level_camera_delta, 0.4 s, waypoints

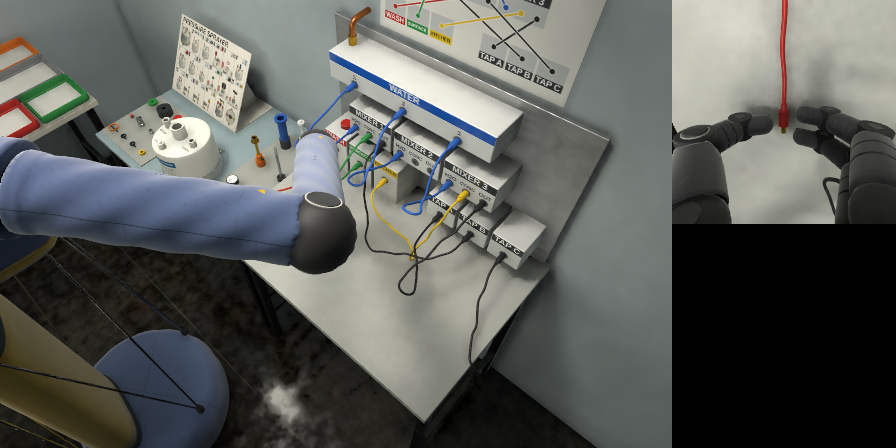R -100 1127 775, 7 100 -5, 73 -2 68, 24, tips 0 -24 159, 15 22 160, -15 22 160. Base. Camera 1961, -5 80 60, 100 6 0

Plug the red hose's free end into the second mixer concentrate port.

R499535501497499500501t500500500i500500500m500500500 B500500500
